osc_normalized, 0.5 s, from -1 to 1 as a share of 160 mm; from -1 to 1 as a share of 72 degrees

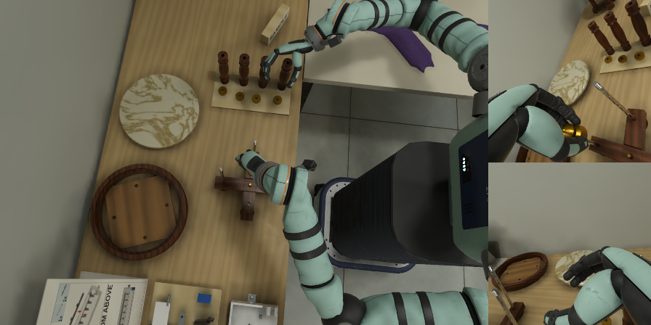R 516 -241 1026, 17 80 -58, 98 -21 0, 44, tips 13 11 104, 18 67 106, 3 68 105. L 558 -10 1002, 0 0 -100, -79 62 1, 15, tips 13 -26 104, 19 -52 105, 3 -55 105. Base. Camera 572 194 1841, 1 -25 -97, -99 -10 2

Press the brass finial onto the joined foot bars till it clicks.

[-0.001, 0.002, 0.001, 0.000, 0.000, 0.000, -0.10, 0.000, 0.000, 0.000, 0.000, 0.000, 0.000, 0.000, 0.000, 0.000, 0.003, 0.000, -0.589, 0.000, 0.000, 0.000, 0.98, 0.000, 0.008, -0.003, -0.005, -0.003, -0.004, 0.003, -0.003, -0.002, 0.000, 0.000, 0.000]
